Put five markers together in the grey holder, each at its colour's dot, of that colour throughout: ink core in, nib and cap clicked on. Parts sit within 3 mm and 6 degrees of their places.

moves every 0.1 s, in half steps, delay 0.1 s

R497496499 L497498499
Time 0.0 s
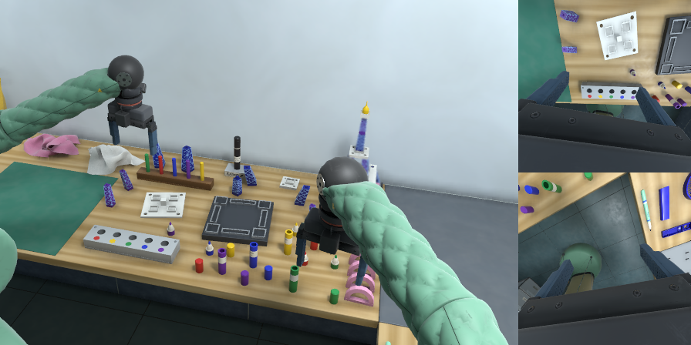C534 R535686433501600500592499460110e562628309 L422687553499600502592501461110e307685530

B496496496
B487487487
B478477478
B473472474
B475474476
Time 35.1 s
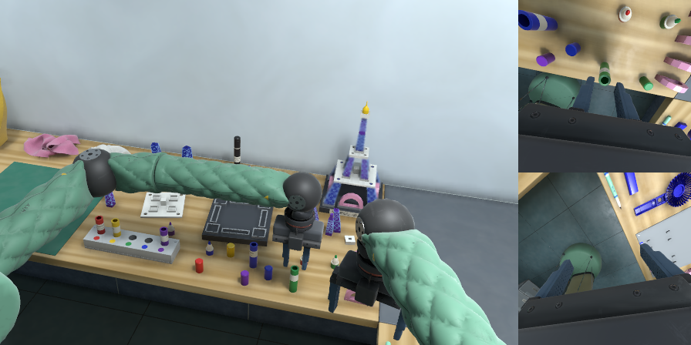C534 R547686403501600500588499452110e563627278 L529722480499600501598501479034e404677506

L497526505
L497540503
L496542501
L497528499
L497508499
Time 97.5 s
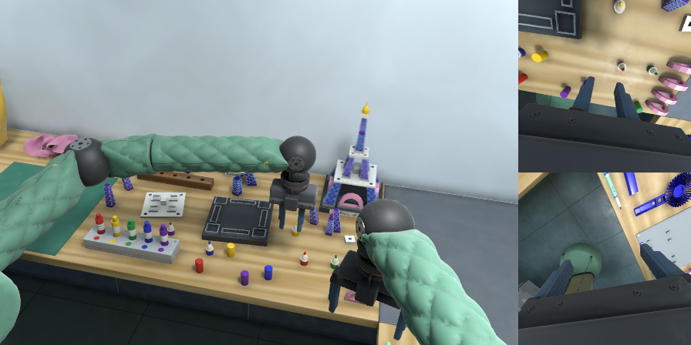C534 R547686403501600500588499452110e563627278 L532717505498600501598502479034e404672506

L543570497
L517562501e532536488
L502540499e515524493
L496516499e509514495
hold
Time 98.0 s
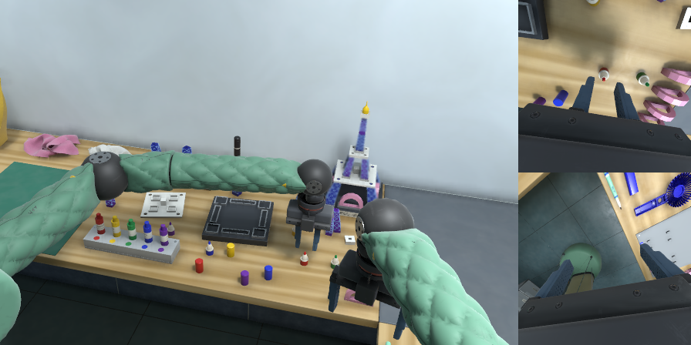C534 R547686403501600500588499452110e563627278 L538731505499600502598501479034e409678504

hold
hold
hold
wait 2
L496498499
hold
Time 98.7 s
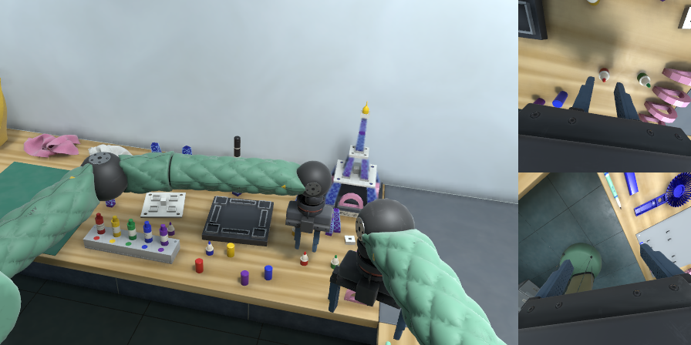C534 R547686403501600500588499452110e563627278 L538731505499600502598501479034e409678504

hold
hold
L497512499
L496530499
L496544499
L496546499
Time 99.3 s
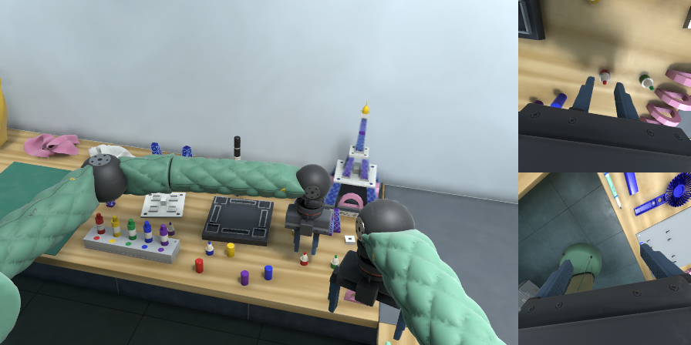C534 R547686403501600500588499452110e563627278 L538735505499600502598502479034e409681504

L497536497
L499520496
L499506498
hold
L496496499499500498466
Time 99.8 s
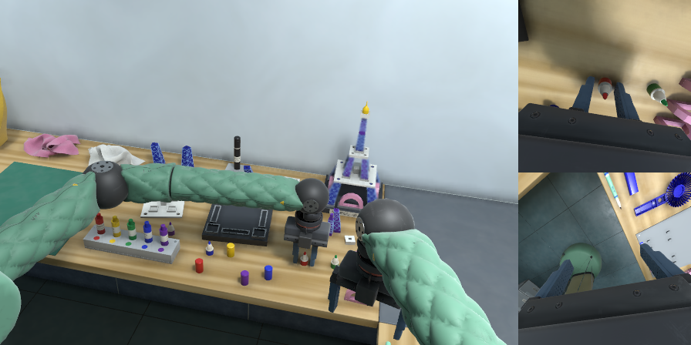C534 R547686403501600500588499452110e563627278 L538743505499600502598502479034e409684504

hold
L498498501
hold
hold
hold
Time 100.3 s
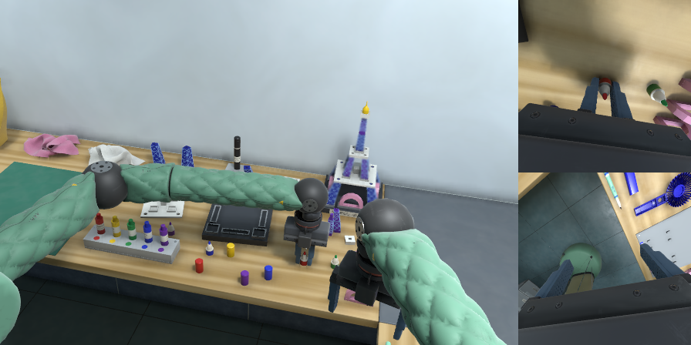C534 R547686403501600500588499452110e563627278 L538743505499600501598501479020e408684504

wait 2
L497486497
L497470497
L497444499
L496422499
L484408501
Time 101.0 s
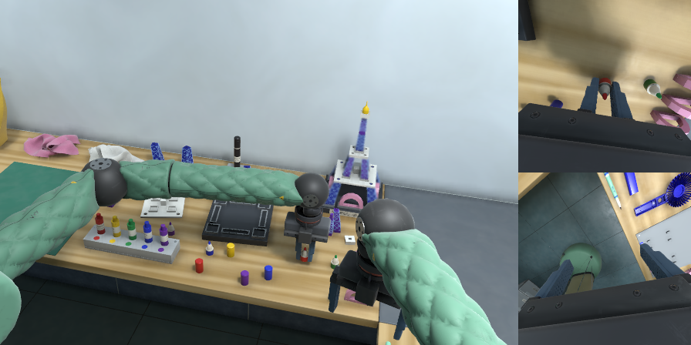C534 R547686403501600500588499452110e563627278 L538735505500600501598501479020e408679504

L466404506
L438422509
L413444510
L399462511
L395470507
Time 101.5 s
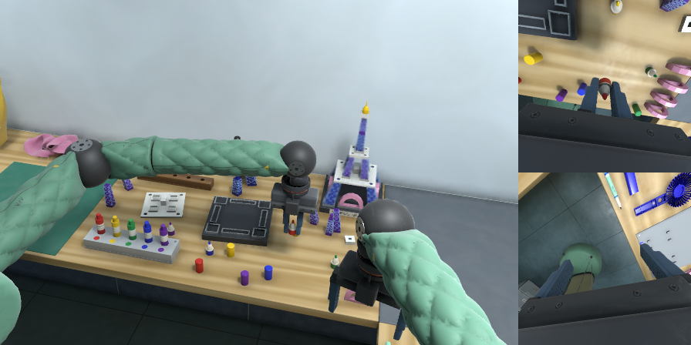C534 R547686403501600500588499452110e563627278 L523715507500600502598500479020e392670511

L394476510501500502500
L395478512
L395482512
L391484513
L393484514e412502513
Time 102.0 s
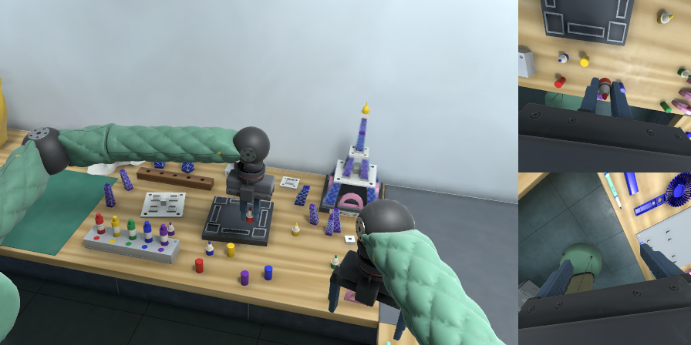C534 R547686403501600500588499452110e563627278 L493710511500600502598501479020e365669517

L393482514e413498508
L395480512e409500505
L395480512e408502501
L395480512e407500497
L393482512
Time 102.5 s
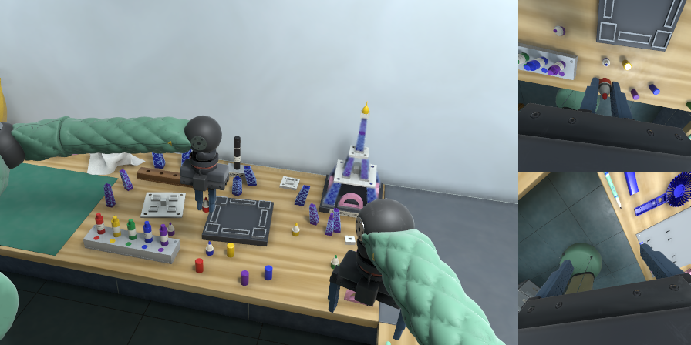C534 R547686403501600500588499452110e563628278 L467705514500600502598501479020e337667518

L395482514
L395482514
L397480511
L395478512
L395480512e411502475
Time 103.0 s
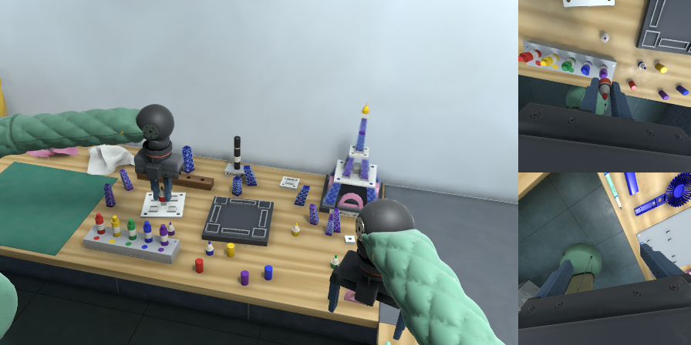C534 R547686403501600500588499452110e563628277 L437700518500600502598501479020e311669514

L395482512e410502472
L397486511e415508470
L395492514e414514466
L397514513e415522463
L409540511
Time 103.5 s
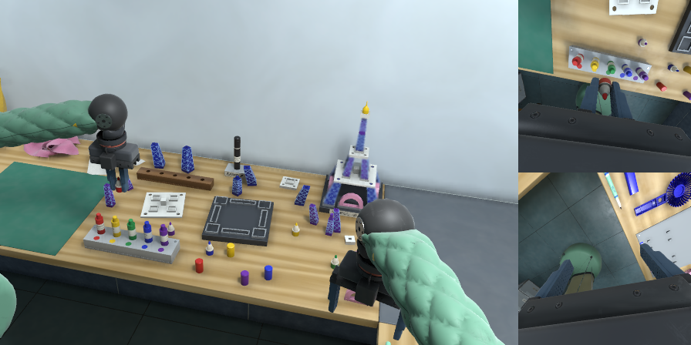C534 R547686403501600500588499452110e563628278 L412698522500600502598501479020e285671505

L433562508
L458572505
L480558502
L494536500
L499514498
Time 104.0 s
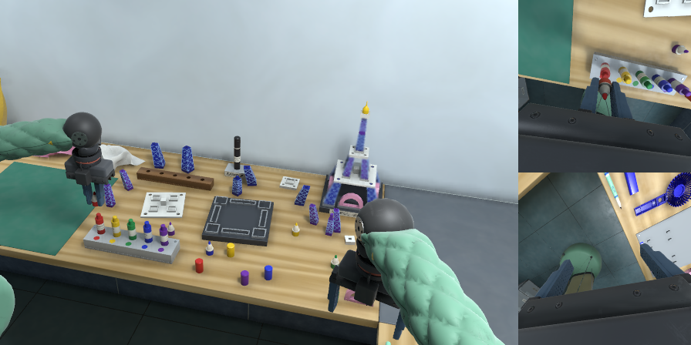C534 R547686404501600500588499452110e564627278 L399714524499600502598501479020e274678500

hold
hold
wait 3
L499498498
hold
L499498498
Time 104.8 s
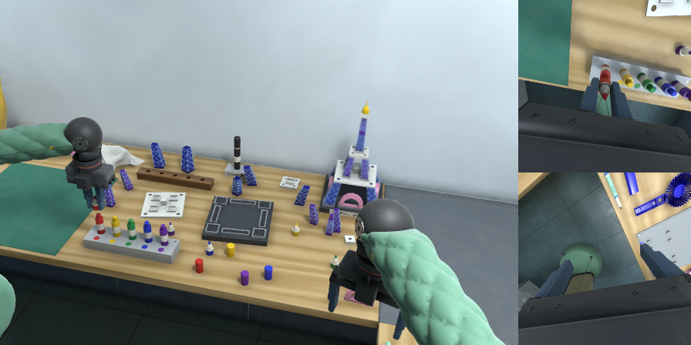C534 R547686403501600500588499452110e564628278 L400715524499600502598501479020e274679500

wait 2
L499510496
L498522494
L499526496
L499522498e505502503
L499526498
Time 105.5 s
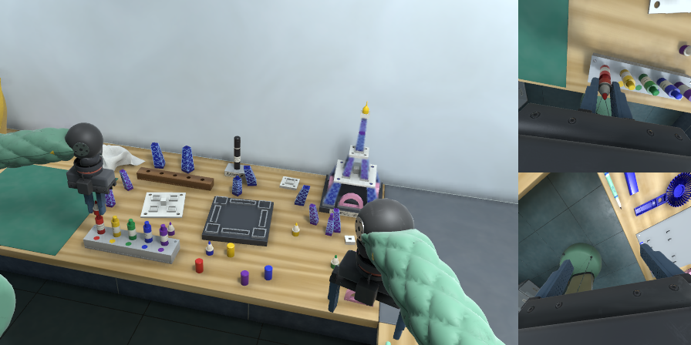C534 R547686403501600500588499452110e563628278 L400720523499600502598501479020e274680500

L500524500
L500516500
L497508499
L497496499
L497484499
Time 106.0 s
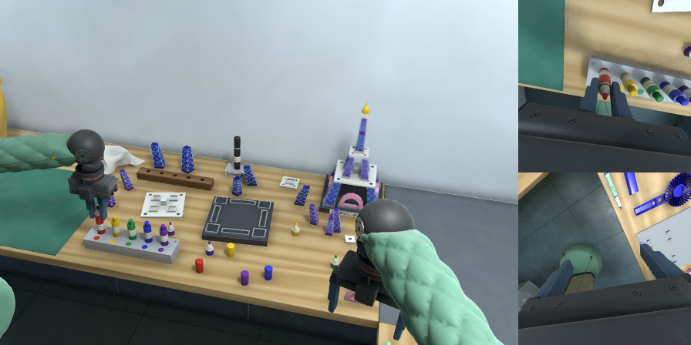C534 R547686403501600500588499452110e563628278 L400723523499600502598501479020e274681500

L499482498
L499486498
hold
hold
hold
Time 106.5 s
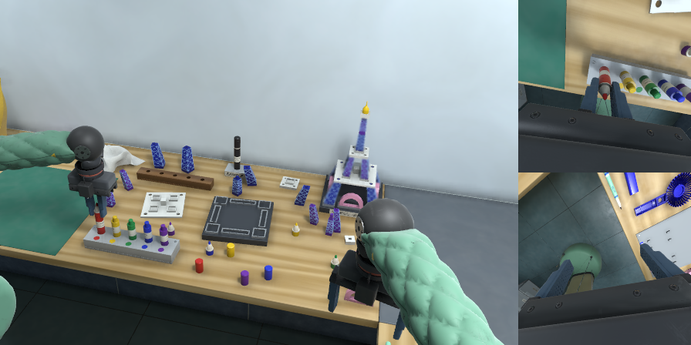C534 R547686403501600500588499452110e563628278 L400720523499600502598501479020e274680500

L497506499
L497512499500500500515
L497510499500500500511
hold
hold
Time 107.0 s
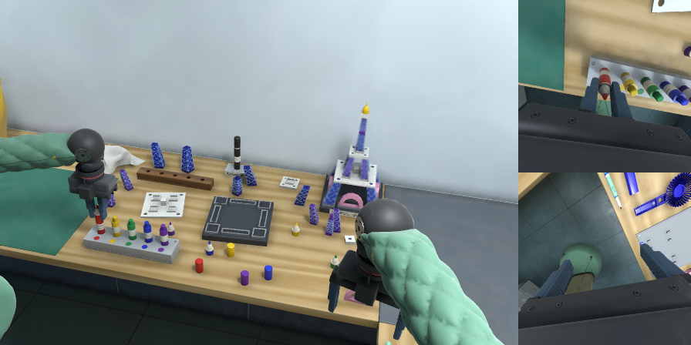C534 R547686403501600500588499452110e563628278 L400723523499600502598501479029e274681500

hold
hold
L499482498500500500503
L502464499
L513438500
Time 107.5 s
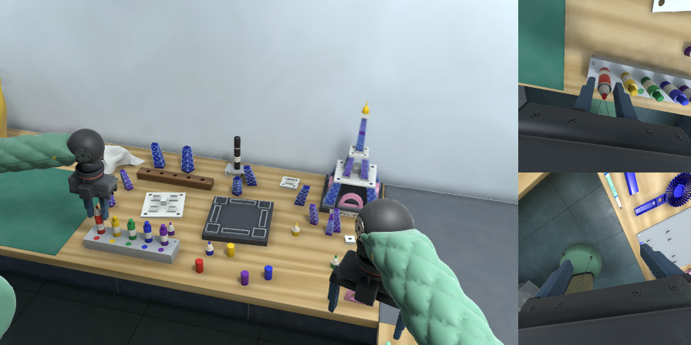C534 R547686403501600500588499452110e563628278 L400721523499600502598502479034e275680500

L525420501e540470521
L553424502e563466533
L578438507e582470542
L597468508e598478545
L605490509
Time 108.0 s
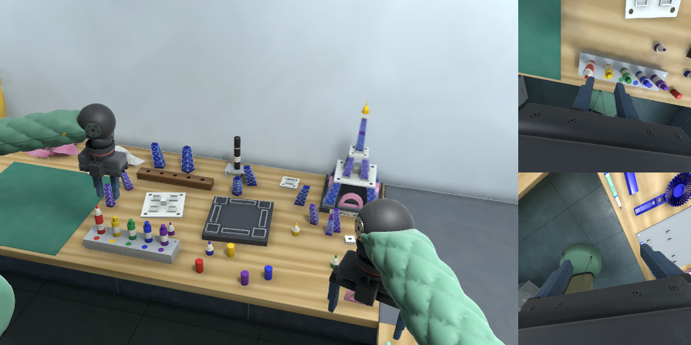C534 R547686403501600500588499452110e563628278 L414703524499600502598501479034e292672508

L605504509
L604508510
L599508509
L601506508e602500525
L602506510e605496520
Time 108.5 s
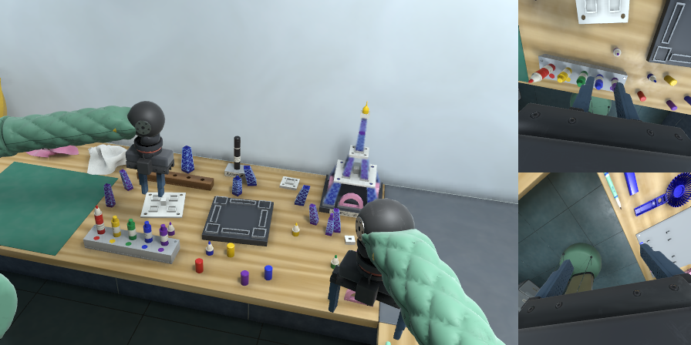C534 R547686403501600500588499452110e563628278 L443705527498600501598502479034e319670516

L608508510e614498517
L610508510e615502513
L608508510e611506507
L604510510e612508503
L601510508e608508498
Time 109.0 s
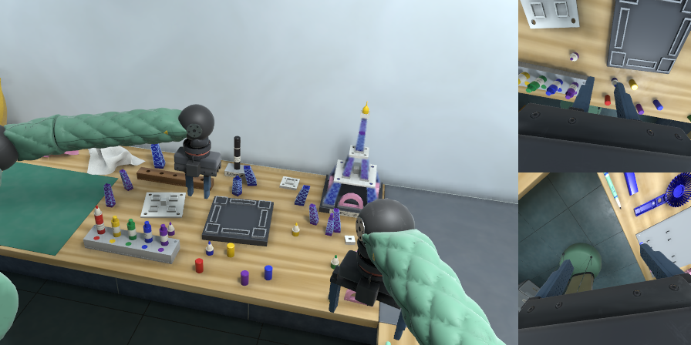C534 R547686403501600500588499452110e563627278 L473708530498600501598502479034e348670519

L603510508e611508493
L605510507e613510488
L607508509e620506482
L605506509
L605506509
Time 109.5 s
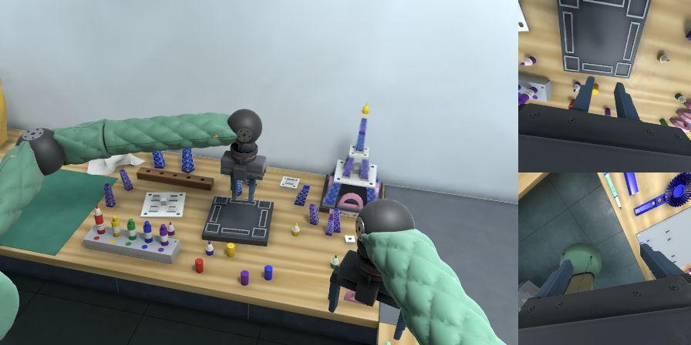C534 R547686403501600500588499452110e563627278 L502711532498600501598502479034e378670515

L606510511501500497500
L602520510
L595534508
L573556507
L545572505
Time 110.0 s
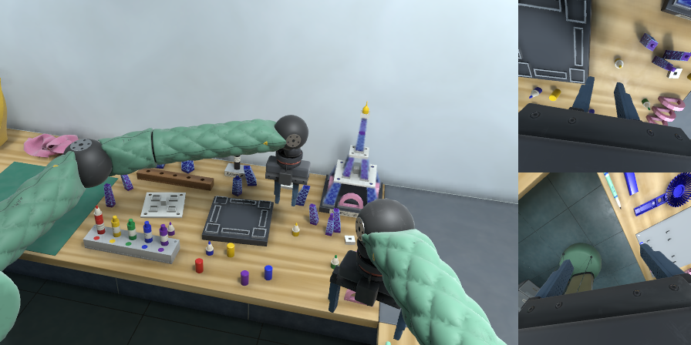C534 R547686403501600500588499452110e563627278 L530718534499600501598502479034e406674505

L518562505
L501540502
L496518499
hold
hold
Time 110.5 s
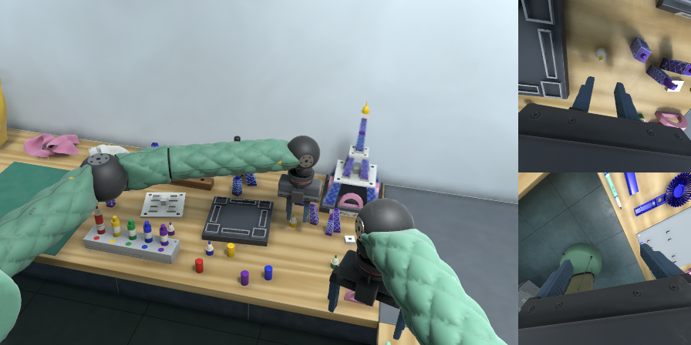C534 R547686403501600500588499452110e563627278 L534730535499600502598501479034e408679504

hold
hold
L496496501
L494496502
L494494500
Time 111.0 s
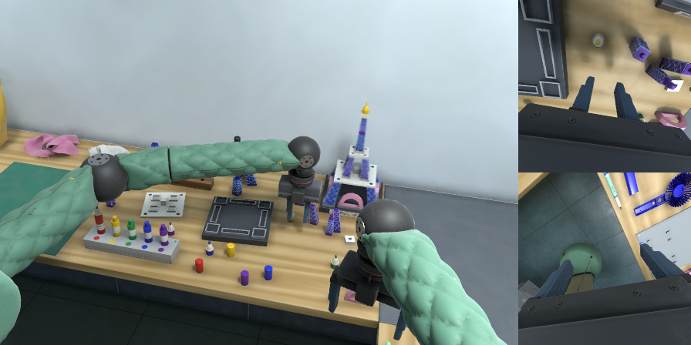C534 R547686403501600500588499452110e563627278 L534730535499600502598501479034e408679504

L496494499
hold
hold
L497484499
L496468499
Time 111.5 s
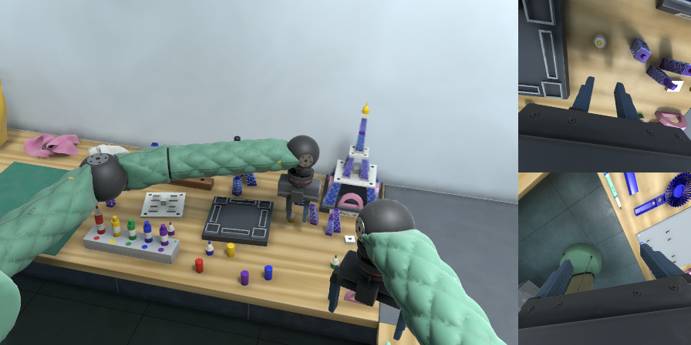C534 R547686403501600500588499452110e563627278 L534729535499600502598501479034e408678504

L495450512
L492448528
L487466546
L485490559
L487524554
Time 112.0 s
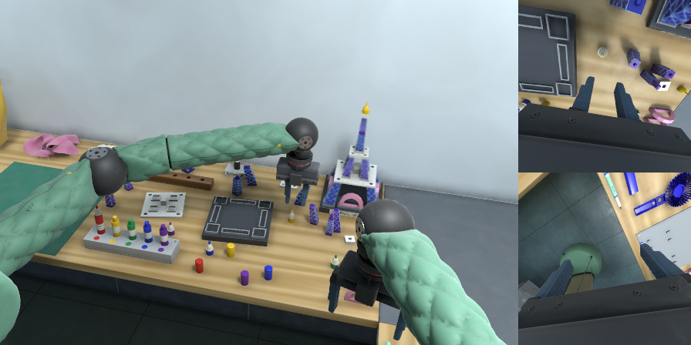C534 R547686403501600500588499452110e563627278 L532720544499600502598501479034e409674503

L490546536
L495546516
L495532504
L497514499
hold
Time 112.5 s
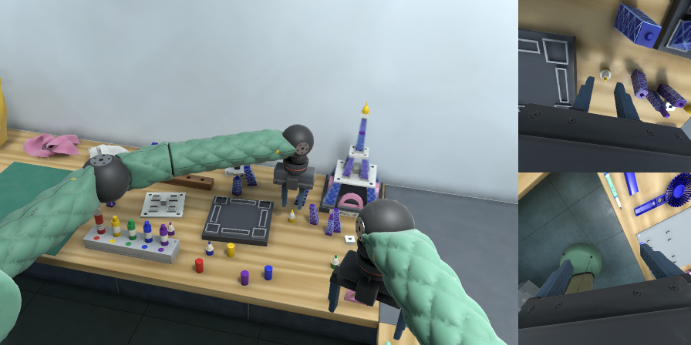C534 R547686403501600500588499452110e563627277 L531731549499600502598501479034e410679503

hold
hold
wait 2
L498496494
hold
hold
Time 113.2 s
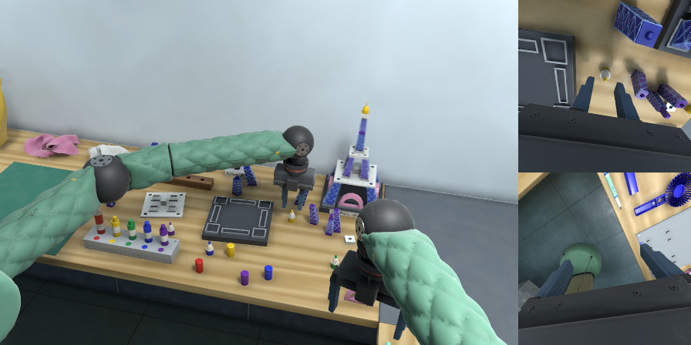C534 R547686403501600500588499452110e563627278 L532731549499600502598501479034e410679503

hold
L497514503
L497532505
L497546503
L497546499
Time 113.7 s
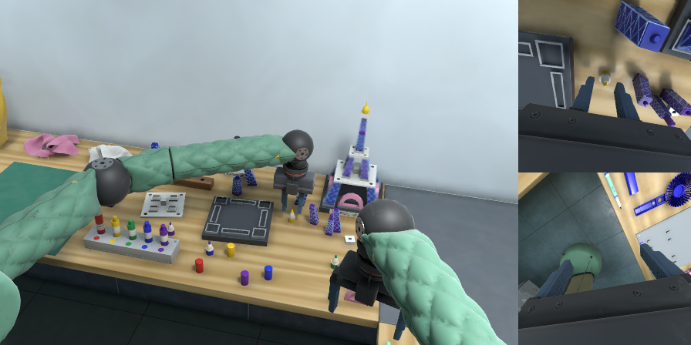C534 R547686403501600500588499452110e563627278 L532737550499600502598501479034e410683503

L497536497
L497520497
hold
L497500499
L497498499500500500466
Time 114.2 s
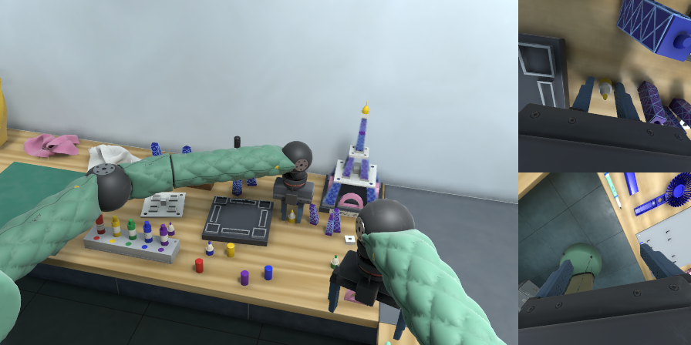C534 R547686403501600500588499452110e563627278 L532743550499600502598501479034e410686503

hold
hold
hold
hold
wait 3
L496484501
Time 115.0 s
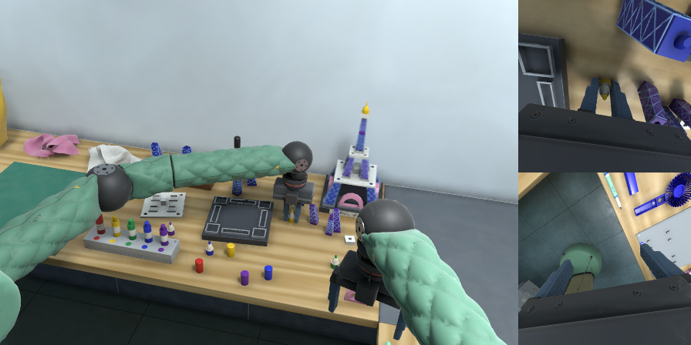C534 R547686403501600500588499452110e563627278 L532743549499600502598501479020e410686503

L496468501
L497444499
L494424495
L477408493
L454408487
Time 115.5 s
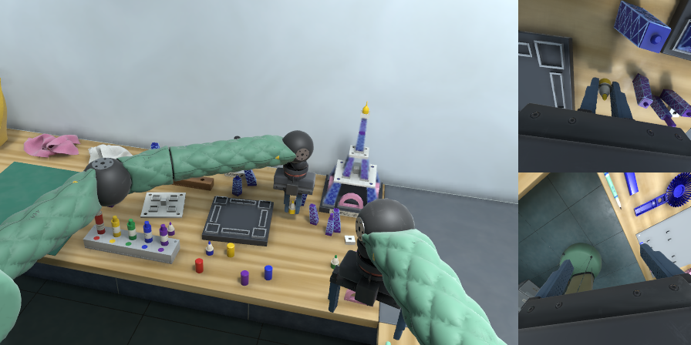C534 R547686403501600500588499452110e563627278 L531730549499600502598501479020e408678504

L427422481
L408448474
L396466474
L391476473
L391476473
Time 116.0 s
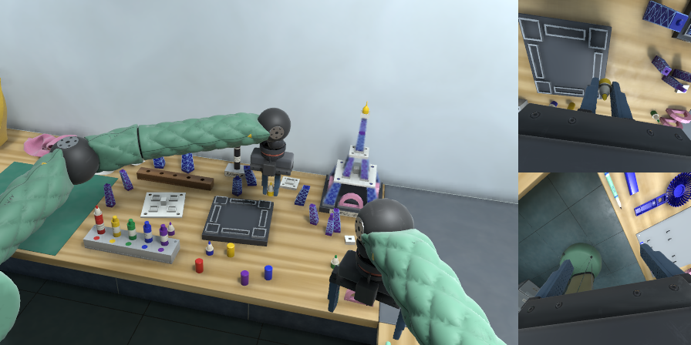C534 R547686403501600500588499452110e563627278 L510715544500600503598501479020e380672514

L393474472
L394474474
L392476475
L391476473e406494506
L389474472
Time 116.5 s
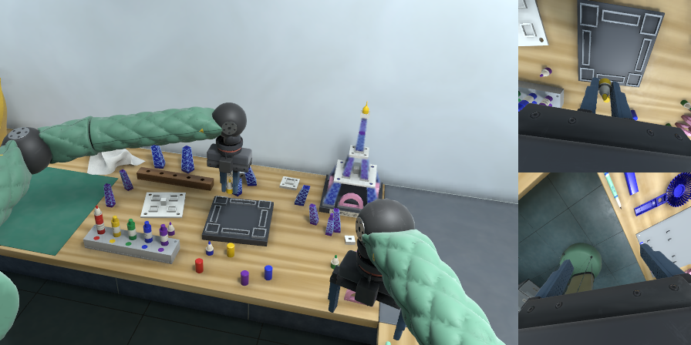C534 R547686403501600500588499452110e563628277 L478708537500600503598501479020e351669519

L391474473
L390476476
L390476476
L389474474
L391474471
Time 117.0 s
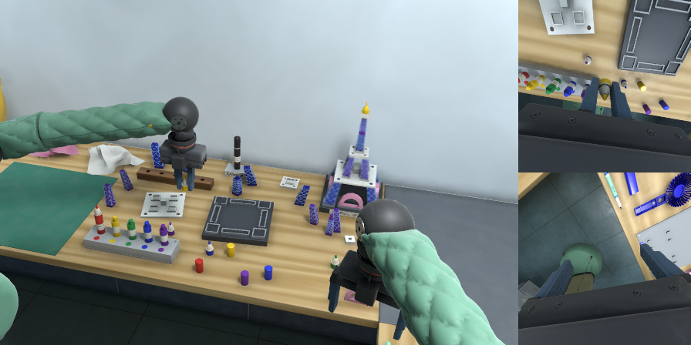C534 R547686403501600500588499452110e563628277 L452702531500600502598501479020e323669517

L388476470e407496478
L391480471
L391486473
L396512474
L405542477
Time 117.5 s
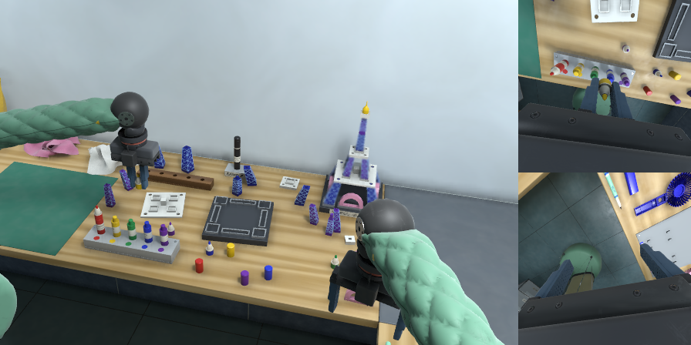C534 R547686403501600500588499452110e563628278 L424698524500600503598501479020e296670509

L432566483
L460572492e464530486
L482558497
L493536498
L497518499
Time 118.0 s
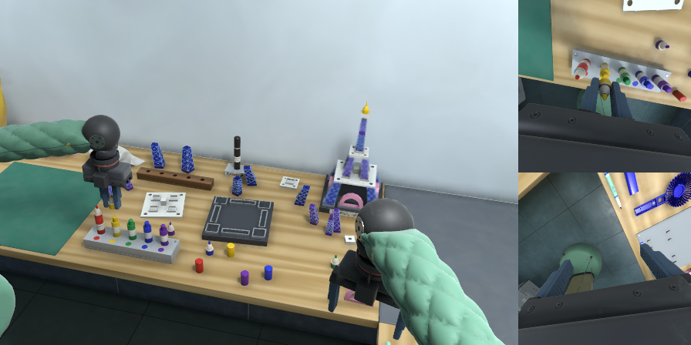C534 R547686403501600500588499452110e563628278 L411714521499600502598501479020e285677505

hold
hold
hold
L501508497
L503520497
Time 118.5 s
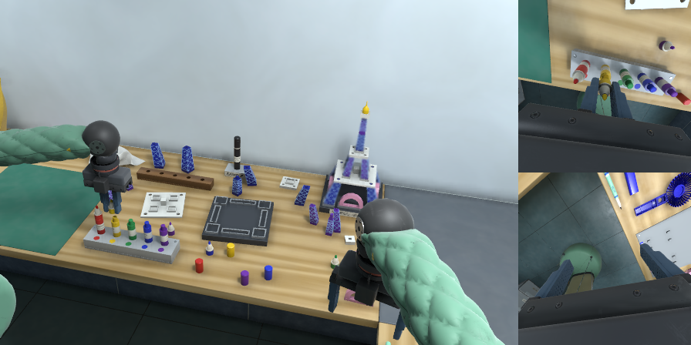C534 R547686403501600500588499452110e563628278 L411716521499600502598501479020e285677505

L501524497
L499524498
L497526497
L497526497
L497518497
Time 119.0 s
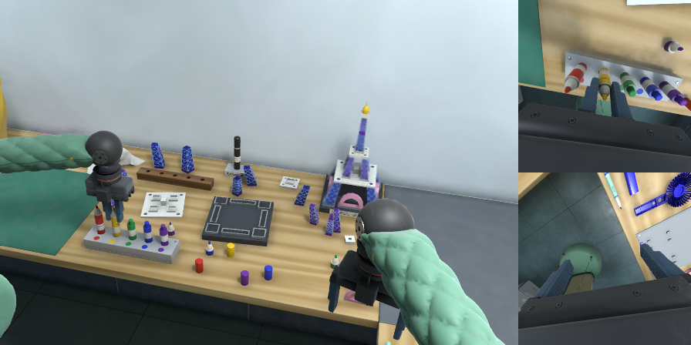C534 R547686403501600500588499452110e563628278 L411723521499600502598501479020e284680505

L499510498
L499496498
L499484498
L497482499
hold
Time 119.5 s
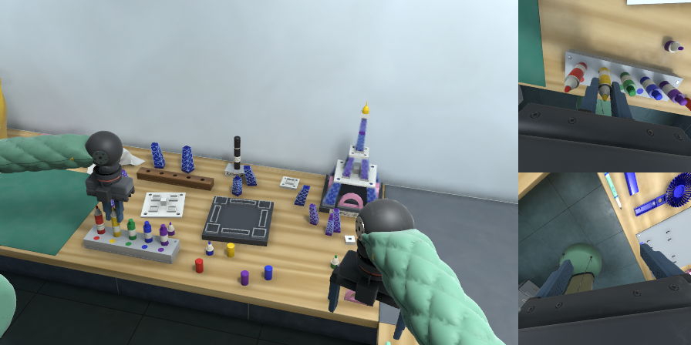C534 R547686404501600500588499452110e563628278 L411721520499600502598502479020e285680506

hold
L499496498
hold
hold
L500498500
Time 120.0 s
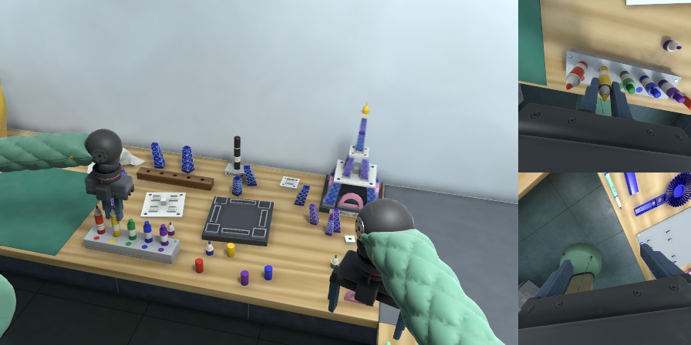C534 R547686403501600500588499452110e563628278 L411721520499600502598502479020e285680506

hold
hold
L499506498e503498501
L499512498499500498514
L499506498499500498511
hold
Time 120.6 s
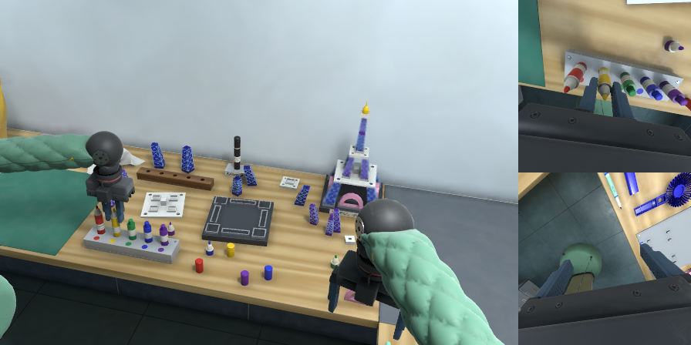C534 R547686403501600500588499452110e563628278 L412723520499600501598502479034e285679506

L497498499
hold
hold
L498484501500500500503
L500464500
L508436498
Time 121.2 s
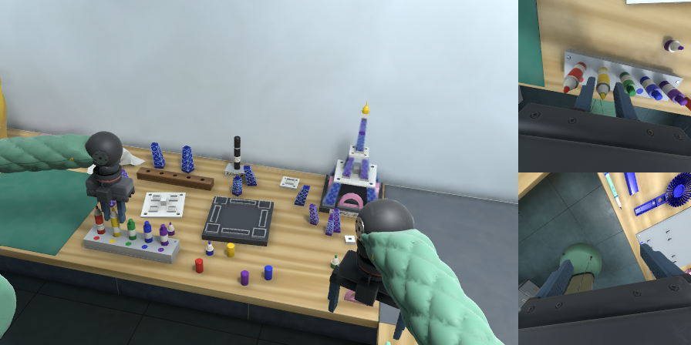C534 R547686403501600500588499452110e563628278 L412721520499600501598501479031e285678506

L521418493
L552420492
L581438492e590464535
L599466488
L604490484
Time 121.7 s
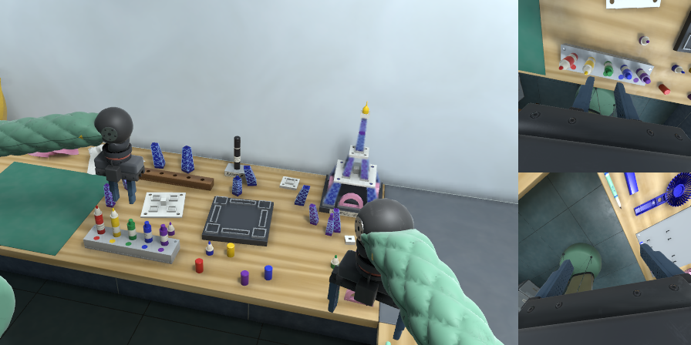C534 R547686403501600500588499452110e563627278 L425703519499600501598501479034e302670512

L608506483
L607506486e611496526
L607506486e609494521
L607506486e610496516
L607508486
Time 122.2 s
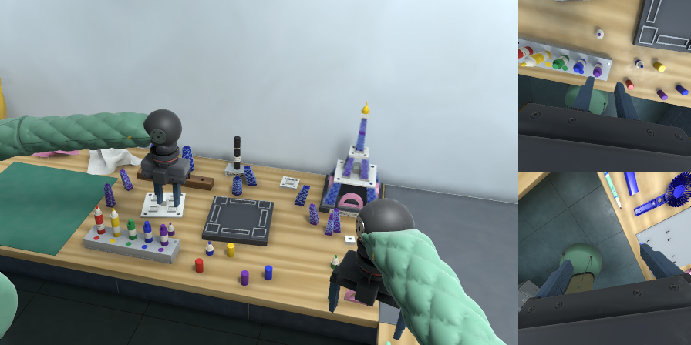C534 R547686403501600500588499452110e563628278 L455705515499600501598502479034e331668518

L604506484
L602506485
L607508486
L605508488
L605510486e613504488
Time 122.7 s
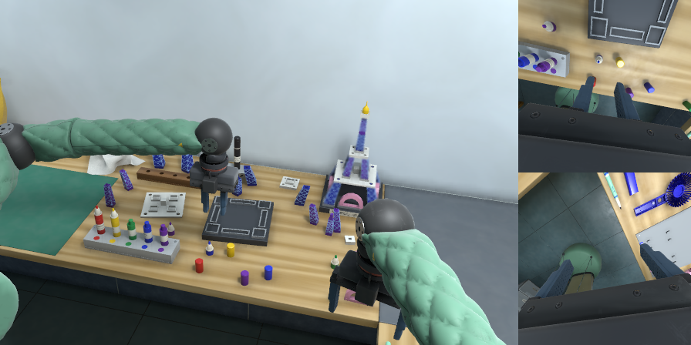C534 R547686403501600500588499452110e563627278 L485708511498600501598502479034e361668518

L603510487e610502483
L608508490
L610508489
L609510487
L607512488
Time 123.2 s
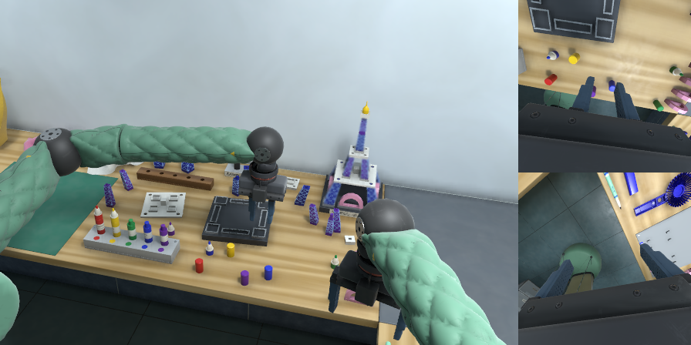C534 R547686403501600500588499452110e563627278 L514711507498600501598502479034e390668511

L605510488
L603506489
L603504489
L599516488
L593534488
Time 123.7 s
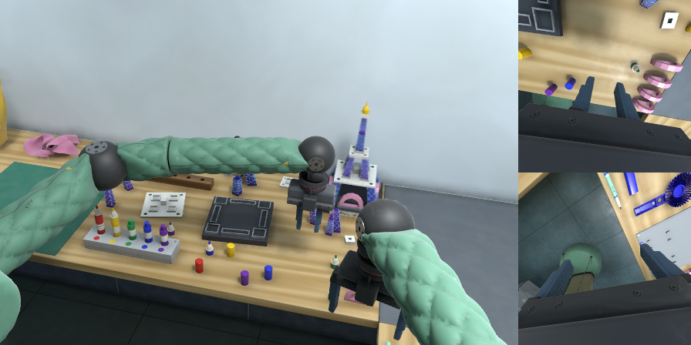C534 R547686403501600500588499452110e563627278 L544714504498600501598502479034e418670498

L571556493
L545570497
L521562500
L504538501
L496514501
